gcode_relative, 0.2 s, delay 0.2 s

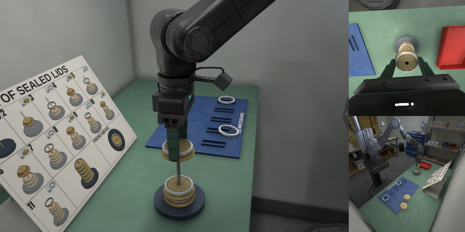R 553 326 914, 1 1 -100, -9 100 1, 62. Base. Camera 386 800 1226, 31 -84 -44, -94 -33 -4

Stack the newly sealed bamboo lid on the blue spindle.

G91 G1 X0.2 Y1.4 Z-4.0 A0.0 B0.0 C0.0 S52.1
